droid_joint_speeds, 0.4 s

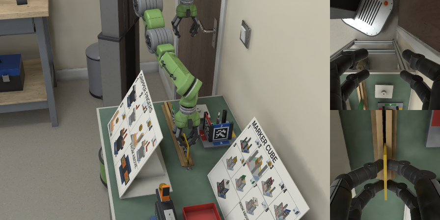R joints 52 20 24 48 144 112 62, 395 -597 882, 0 0 -100, 87 50 0, 0, tips 19 -6 146, 18 8 145, -18 7 146, -18 -6 146. L joints -58 -56 89 82 63 -152 -31, 227 -37 1041, 0 0 -100, 88 47 0, 49, tips 18 33 146, 18 -33 146, -18 -33 146, -18 33 146. Torso joints 830. Base. Camera 697 -1882 2025, -23 76 -60, 95 30 2

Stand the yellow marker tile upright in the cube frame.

[0.00, -0.03, 0.06, 0.03, -0.04, 0.08, -0.04, 1.00, 0.000, -0.002, 0.001, 0.000, 0.000, 0.000, 0.000, 0.000, 0.000, 0.000, 0.000, 0.000, 0.00, 0.00, 0.00, 0.00, 0.00, 0.00, 0.00, 0.61, 0.000, 0.000, 0.000, 0.000, 0.000, 0.000, 0.000, 0.000, 0.000, 0.000, 0.000, 0.000, 0.000, 0.000, 0.000, 0.000]
